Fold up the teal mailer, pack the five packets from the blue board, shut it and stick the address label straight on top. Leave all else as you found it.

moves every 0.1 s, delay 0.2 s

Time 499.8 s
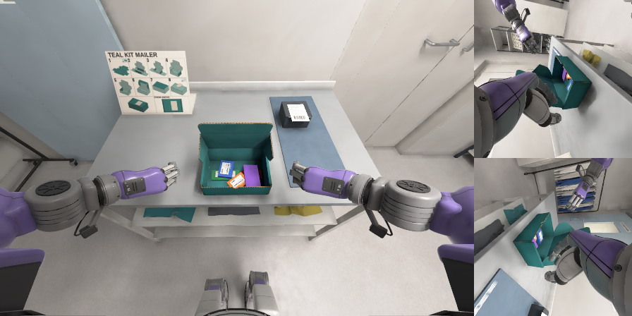C554 R549605312499566576400496503023t515528625i521566625m504566625r487566621e626537238 L449605311501566575400504497023t515472625i521434625m504434625r488434621e375534236 E500554

B499505494
B497509490
B496512485
B495516481
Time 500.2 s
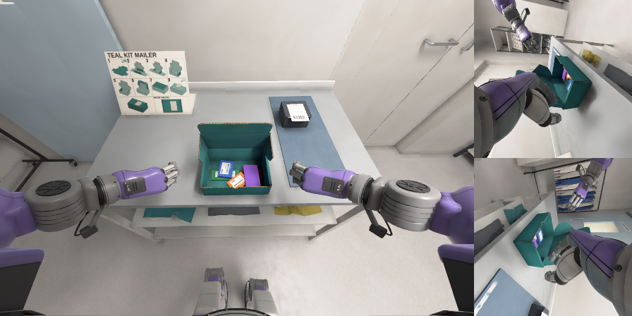C554 R549605312499566575400495503023t515528625i521566625m504566625r487566621e625537237 L449605311501566575400504497023t515472625i521434625m504434625r488434621e374534236 E500554

B495520477
B494524473
B493527469
B492529465
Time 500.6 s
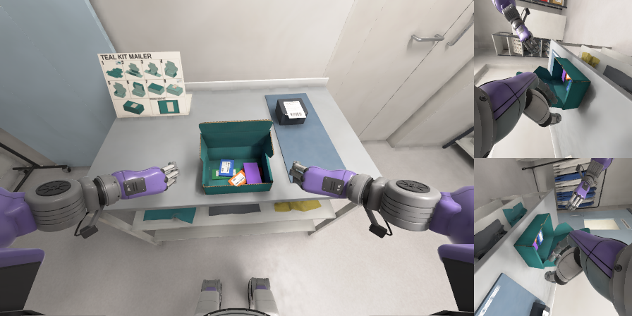C554 R549605312499566576400495503023t515528625i521566625m504566625r487566621e626537238 L449605311500566575400504497023t515472625i521434625m504434625r488434621e374534236 E500554

B492532462
B491534459
B491535458
B491537457
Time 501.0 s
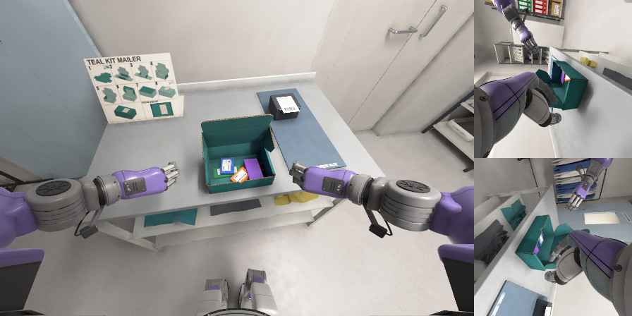C554 R549605312499565576400495503023t515528625i521566625m504566625r487566621e626537238 L449605311500566575400504497023t515472625i521434625m504434625r488434621e375534236 E500554

B491539455
B490540453
B490540453
B490540453
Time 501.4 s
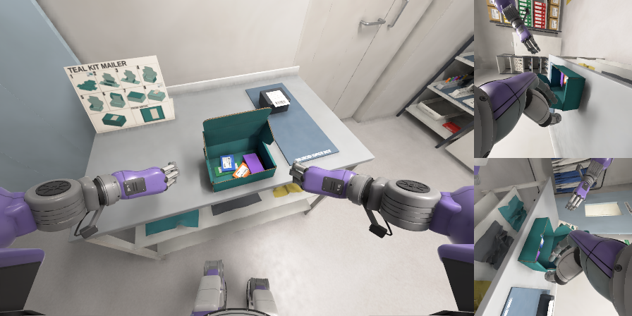C554 R549605312499565576400496503023t515528625i521566625m504566625r487566621e624537235 L449605311501566575400504497023t515472625i521434625m504434625r488434621e373534238 E500554

B490539454
B490539454
B491538455
B491536458
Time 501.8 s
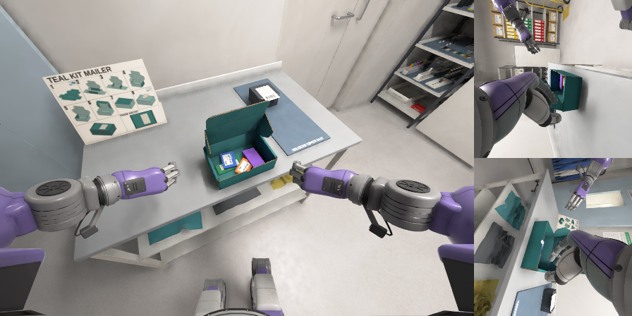C554 R549605312499566576400495503023t515528625i521566625m504566625r487566621e624537235 L449605311500566575400504497023t515472625i521434625m504434625r488434621e372534238 E500554

B491535459
B492532462
B492530465
B493527468
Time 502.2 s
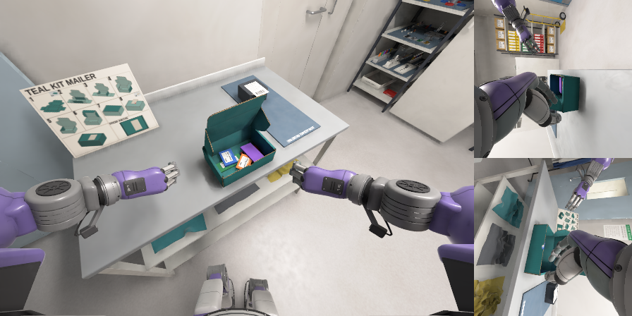C554 R549605312499565576400496503023t515528625i521566625m504566625r487566621e625537236 L449605311501566576400504497023t515472625i521434625m504434625r488434621e373534238 E500554

B494524472
B495521476
B495517480
B496513484
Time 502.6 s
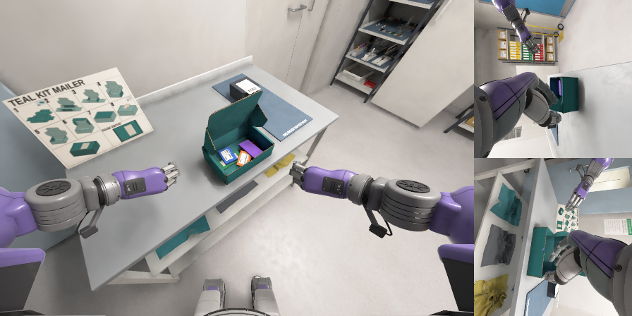C554 R549605312499565576400496503023t515528625i521566625m504566625r487566621e625537237 L449605311501566576400504497023t515472625i521434625m504434625r488434621e374534237 E500554

B497510488
B498506493
hold
hold
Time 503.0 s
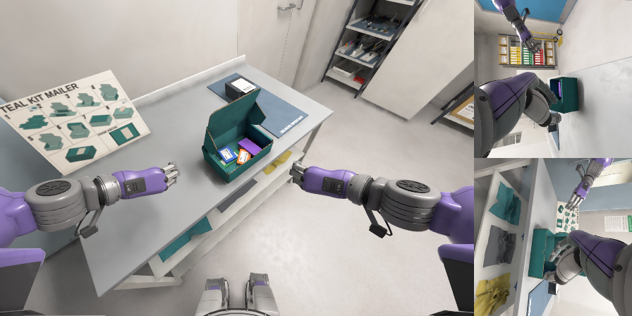C554 R549605312499565576400496503023t515528625i521566625m504566625r487566621e626537238 L449605311501566576400504497023t515472625i521434625m504434625r488434621e375534237 E500554

hold
R500505499499500500500 L500505499499500500500
R499515498498500500500e500509504 L499515498498500500500e500508505
R499523498e501515506 L499523498e499512510
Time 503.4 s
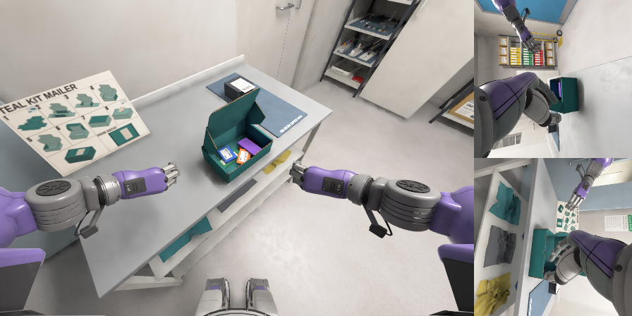C554 R549605312499566575400496503023t515528625i521566625m504566625r487566621e626538238 L449605311501566575400504497023t515472625i521434625m504434625r488434621e375535236 E500554

R500524500e501517508 L501524500e499513513
R500516502e502512509 L501515502e499509513
R500506503502500500500e502503510 L501506503502500500500e499501511
R499499502503500500500 L500500502502500500500
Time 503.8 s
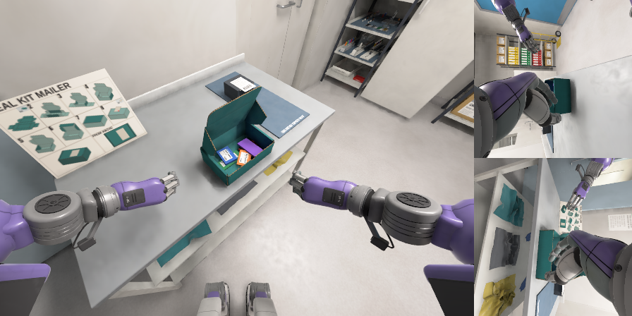C554 R549608305499567574400496503023t515528625i521566625m504566625r487566621e626537235 L449608304501567574400504497023t515472625i521434625m504434625r488434621e374533234 E500554

hold
R500498501 L500498501
L500502500500500500500
L500501500
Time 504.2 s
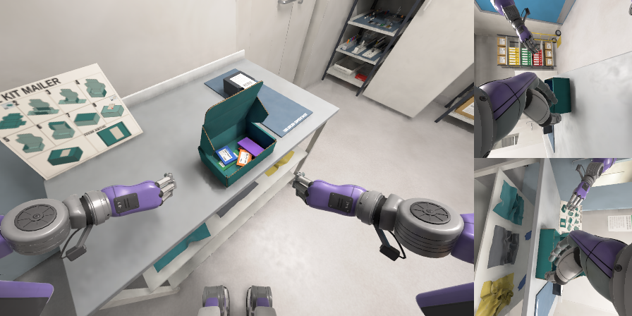C554 R549604302499565576400496503023t515528625i521566625m504566625r487566621e627532233 L449604302501566575400504497023t515472625i521434625m504434625r488434621e374528233 E500554

R500499503499501500500t500501500i500499500m500499500r500499500 L499501502499499499500t500495500i500504500m500504501r500504500
R499495511497503501500 L499501507496498496500t500494500i500505500
R497491519495505502500 L498501512493497493500t500494500i500505500m500505500r500505500
R496489522494505503500 L498501514492496492500t500495500i500505500m500506500r500505500
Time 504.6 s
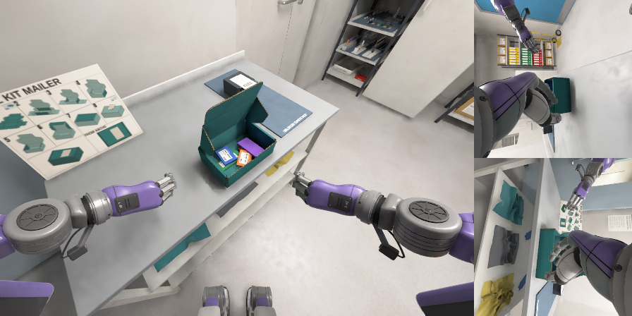C554 R549603303500566575400495504022t515528625i521565625m504565625r487566621e627534233 L449604302501566575400505496019t515470625i521436625m504436626r488436621e374529233 E500554

R496489519494505503500 L498502513493496493500t500496500i500505500m500506500
R496491517495505502500 L498501511494497494500t500496498i500502499m500501499r500504500
R496492516495504502500 L498501511494497494500t501487496i500507498m500503498
R497492516495504502500e496507511 L499501511494497495500t500497499i500502499m500502499
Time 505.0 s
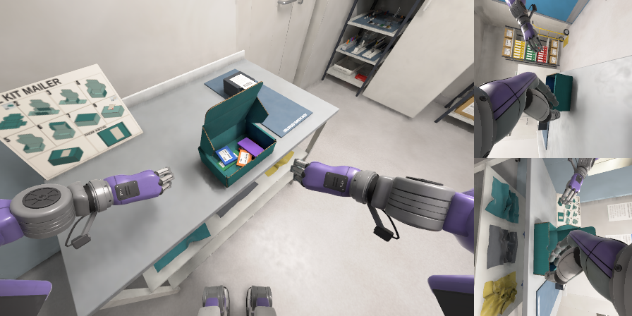C554 R547599312503572569401492512021t515529625i521565625m504565625r487566621e626540236 L448605307505574567402515490006t515463625i521443625m504443626r488441621e375532233 E500554

R497492514496504502500e496506510 L500501511495497495500t501493498i500505499m500504499e502506505
R498489514498503501500e498501504 L501502510495498494500t501489496i499507498m500505499e502505506
R497499510496503501500e497509509 L501511508494498494500t502488495i499507497e501508511
R498495511497503501500e498508509 L500504509495498495500t500507502i500498501m500498502e500500512
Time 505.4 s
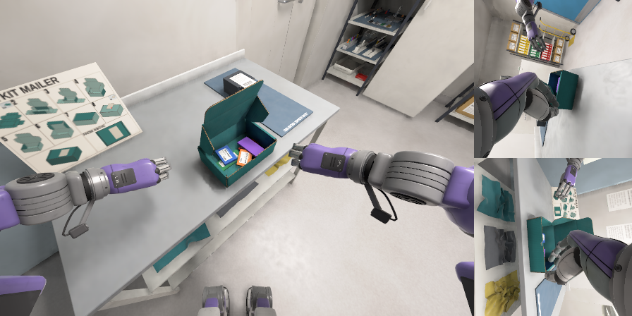C554 R546596319505577564402491519021t515529625i521565625m504565625r487565621e624543241 L447605312508578562404522484000t515456622i521446624m504446624r488443621e375534235 E500554

R498495510497503501500e497508508 L499502507495498496500e500497512
R498493510497502502500 L499499507496498496500m500497501e500494511
R498494512496503502500 L498501509495497496500t500503501e501494513
R496488522495506502500 L496500516492496493500e503492519
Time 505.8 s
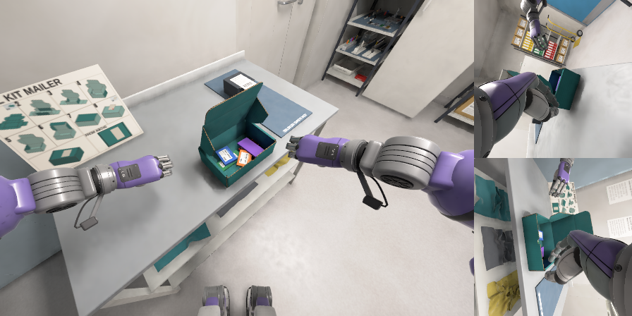C554 R545594322506579561403490522021t515529625i521565625m504565625r487565621e623546244 L447606314511581558405526481001t515461624i521444625m504445625r488443621e375533239 E500554

R493484528492508503500 L496502521489495489500e504490525
R488478522490508504500 L495503523487494488500
R484474513490509504500 L495502524488493488500
R482474507491509504500 L495503523488493488500
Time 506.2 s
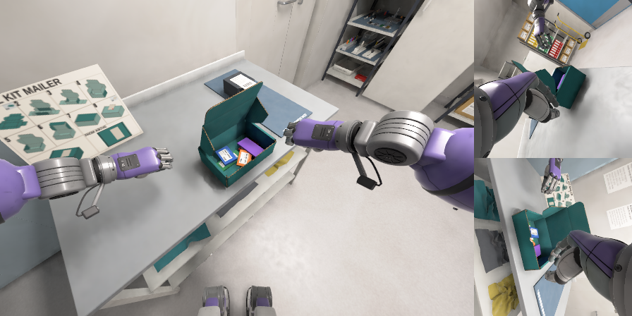C554 R543588331508585552406489532021t515529625i521565625m504565625r487565621e619551254 L446606321518586548411535471003t515462624i521444625m504444625r488443621e377529248 E500554

R482474507491509504500 L496503523488493488500e508500522
R483474508490509504500 L496502523488493488500e508503520
R483474508490509504500 L496503523488493487500e509504520
R482474507490509504500 L498504524488494488500e511506523
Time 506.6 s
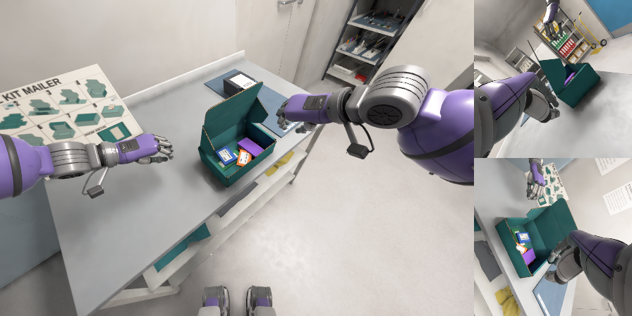C554 R535577334509592538411489545021t515529625i521565625m504565625r487565621e611554267 L445608330529589535422543455003t515462624i521444625m504444625r488443621e380528259 E500554

R482473508491509504500 L504504526490495490500e512509522
R483476508491509504500 L519508528494497494500e515516524
R482475508491509504500 L534509532e521518530
R478478508490508502500 L541511533e526518533
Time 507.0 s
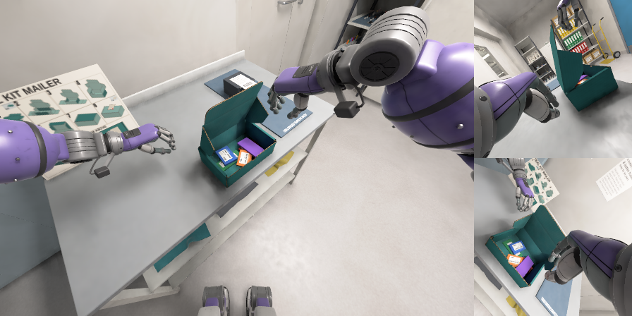C554 R527565337507597522420492560021t515529625i521565625m504565625r487565621e602551280 L448610342542588523434547442003t515462624i521444625m504444625r488443621e386532269 E500554

R474480508489507500500 L542511534501499501500e530517533
R471481508489508500500e468478530 L541511534
R471482508489508500500e468477526 L537511531
R472483508490507500500 L531509523
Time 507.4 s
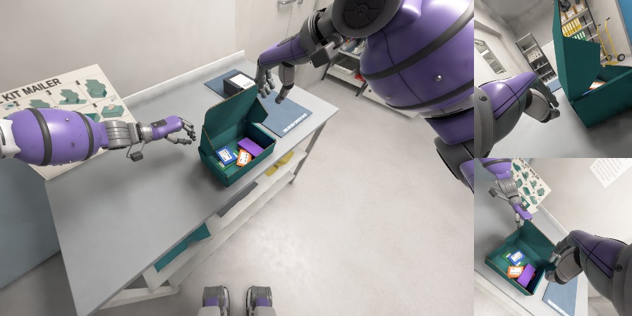C554 R518557339507600507427500568021t515529625i521565625m504565625r487565621e589545293 L463614355542588523434547441003t515462624i521444625m504444625r488443621e399539283 E500554

R474487509491506499500 L523507514
R480499510494503499500 L519507510
R487509511498501499500 L516506507
R490514511499500499500 L512504502
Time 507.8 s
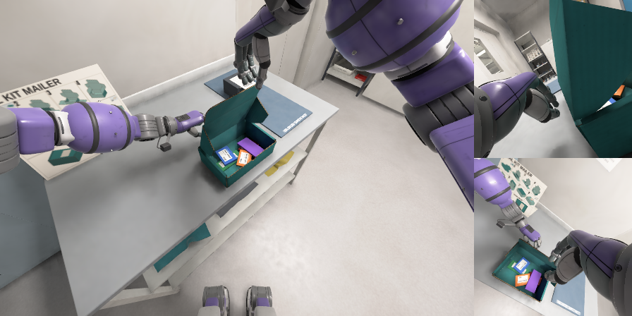C554 R506551342508599491434512574021t515529625i521565625m504565625r487565621e576538301 L475618364542588523434547441003t515462624i521444625m504444625r488443621e409544290 E500554

R491513510499500499500 L507501497
R494508506
hold
R500500500
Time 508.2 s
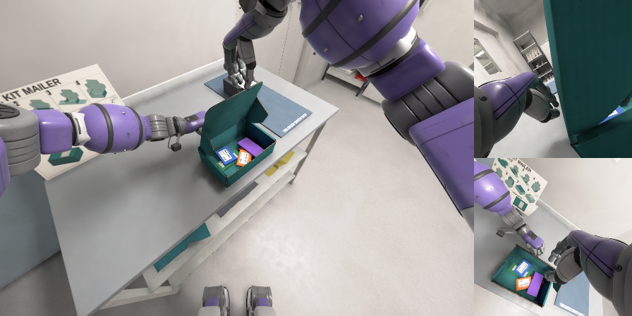C554 R502557347509599489434515574021t515529625i521565625m504565625r487565621e572539302 L480619364542588523434547441003t515462624i521444625m504444625r488443621e410546291 E500554

L501500500
R500502501
R498507502
R497513503
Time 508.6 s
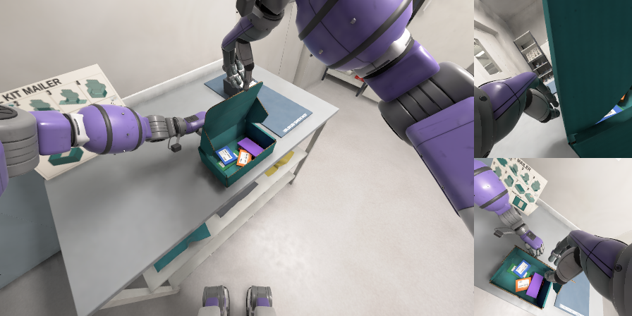C554 R502557347509599489434514574021t515529625i521565625m504565625r487565621e572540302 L480619364542588523434547441003t515462624i521444625m504444625r488443621e410546291 E500554

R496516504
R498516502
R504513495
R509511489
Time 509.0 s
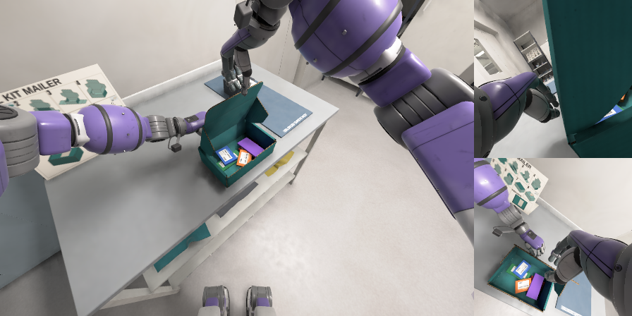C554 R501562348509599489434514574021t515529625i521565625m504565625r487565621e571543301 L480619364542588523434547441003t515462624i521444625m504444625r488443621e410546291 E500554

R512509486501500501500
R514511485502500502500
R514511485503500503500
R514512485503500503500
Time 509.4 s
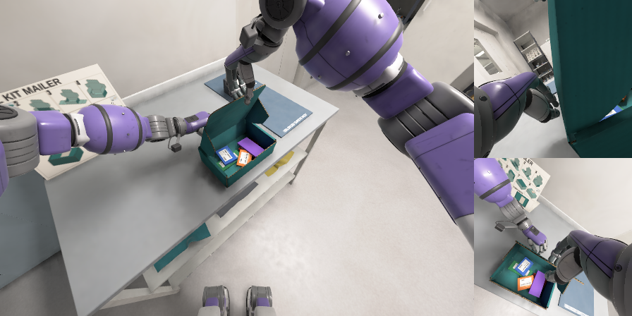C554 R505567344508599491434512574021t515529625i521565625m504565625r487565621e578547298 L480619364542588523434547441003t515462624i521444625m504444625r488443621e410546291 E500554

R513513485503500503500
R513514485503500503500
R513516486504500503500
R513519486503500504500t501501499
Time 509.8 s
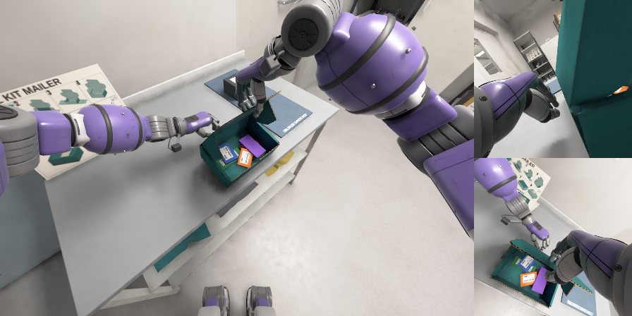C554 R510571338503600496434505575022t514528625i521565625m504566625r487565621e588553291 L480619364542588523434547441003t515462624i521444625m504444625r488443621e410546291 E500554

R513524487502500504500t501503499m500497500
R512527487503500504500t501507499i500498500m501500500r500496500
R511517488505500504500t501509498i500496499m500499499
R510517488505500504500
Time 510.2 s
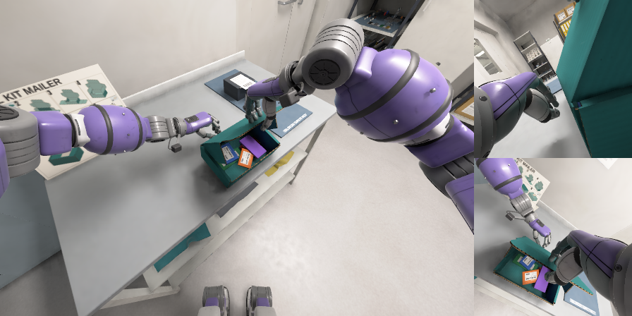C554 R515579332497600503434495575023t515528624i521565625m504566625r487565621e597558281 L480620364542588523434547441003t515462624i521444625m504444625r488443621e410546291 E500554

R509518489505500505500t500505499
R509520490506500506500i499496499m500499500e519505472
R509521491506500506500r501499500
R508520492505500504500i500498500
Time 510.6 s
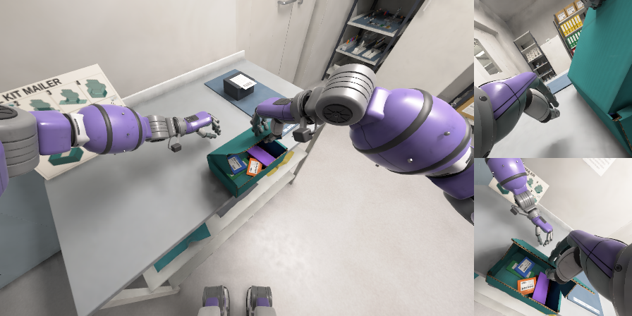C554 R519585328489599512434484574015t516534623i521564625m504566625r487562621e606562269 L480619364542588523434547441003t515462624i521444625m504444625r488443621e410546291 E500554

R505513495503500502500t500502499i500499500
Rt500501500i500500501m500501500
R500503501t500499500
Ri500501500
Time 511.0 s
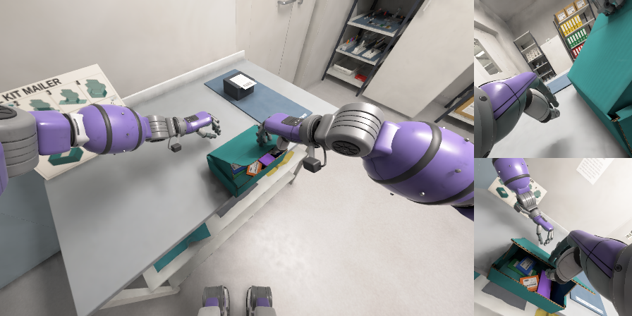C554 R521591325484597518435475572016t515534623i521563625m504565625r488561622e609562262 L480619364542588523434547441003t515462624i521444625m504444625r488443621e410546291 E500554

Rt500499500r499500500
R500499501m500501500
R500496501t500502500i500499500r500501500
R501494499t500506499i500497500m500499500
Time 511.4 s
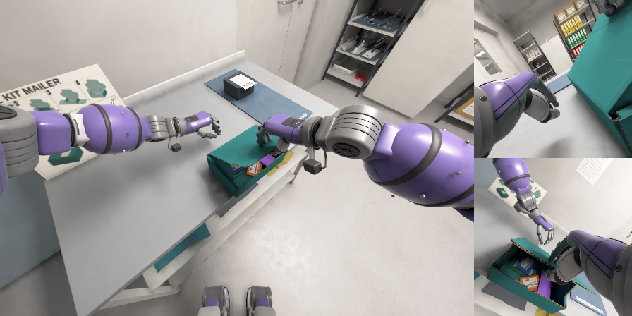C554 R521591325484597518435476572020t515531624i521564625m504566625r487562622e610562262 L480619364542588523434547441003t515462624i521444625m504444625r488443621e410546291 E500554

R503493496t501508498i500496499m500498500r500499500
R505492494t500506499i500495499
R506492494t500501500i500496499
R506493494t499498501i500498500
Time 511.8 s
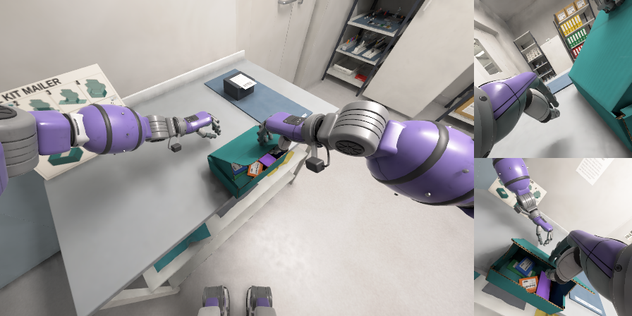C554 R522589324484597518435476572015t516535623i521564625m504565625r487562622e611560262 L480619364542588523434547441003t515462624i521444625m504444625r488443621e410546291 E500554

R505493494
R505492494
R505492495
R503496497
